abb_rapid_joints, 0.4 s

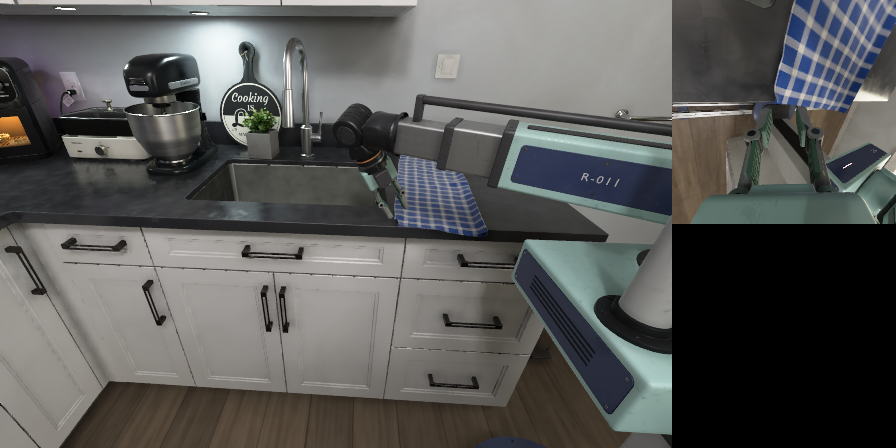R joints -63 92 69 69 -21 -113 43, 351 423 970, 13 -48 -87, 22 -84 50, 31. Torso joints 656. Base. Camera -343 531 1314, 87 5 -50, 6 -100 1
MoveAbsJ [-63.0,92.1,68.7,68.7,-21.5,-113.4,43.1], vmax, fine, tool0;
g_MoveTo 31.4;
Set_torso [656.3];
Set_base [0.0,0.0,0.0];

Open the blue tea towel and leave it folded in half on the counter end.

MoveAbsJ [-60.1,94.2,62.3,62.3,-15.8,-110.2,48.5], vmax, fine, tool0;
g_MoveTo 32.4;
Set_base [0.0,-0.2,0.0];
